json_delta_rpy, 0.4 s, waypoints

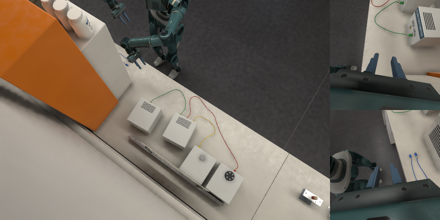R 337 -51 265, -8 64 -77, 99 12 0, 28. L 497 272 195, -1 62 -78, 100 1 -1, 36. Base. Camera 902 1011 1711, -17 -23 -96, -70 71 -5

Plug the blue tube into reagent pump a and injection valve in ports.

{"right": {"position": {"x": -0.1, "y": -0.3, "z": -0.2}, "rotation": {"roll": 0.1, "pitch": 0.0, "yaw": 0.0}}, "left": {"position": {"x": 0.4, "y": -145.6, "z": -64.9}, "rotation": {"roll": -2.2, "pitch": -0.4, "yaw": 4.8}}, "base": {"forward": 0.0, "left": 0.2, "turn_left": 0.0}}
